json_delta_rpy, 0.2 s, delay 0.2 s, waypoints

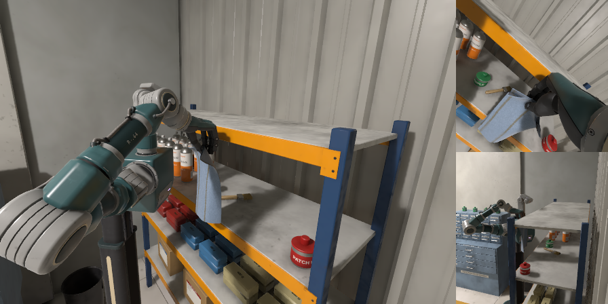R 289 -90 1328, 21 32 -93, 51 77 38, 0, tips 15 37 126, 22 52 126, 4 52 127, -12 47 122, -28 49 109. Camera 427 -751 1490, -9 97 -24, 99 10 3

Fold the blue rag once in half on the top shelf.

{"arm": {"position": {"x": 0.0, "y": -0.1, "z": 40.0}, "thumb": {"thumb_x": 2.6, "thumb_y": 27.5, "thumb_z": -11.0}, "index": {"index_x": -2.6, "index_y": -12.8, "index_z": -5.8}, "middle": {"middle_x": 1.0, "middle_y": -9.4, "middle_z": -4.6}, "ring": {"ring_x": 0.0, "ring_y": -0.1, "ring_z": -0.1}, "little": {"little_x": 0.1, "little_y": 0.0, "little_z": 0.0}}}
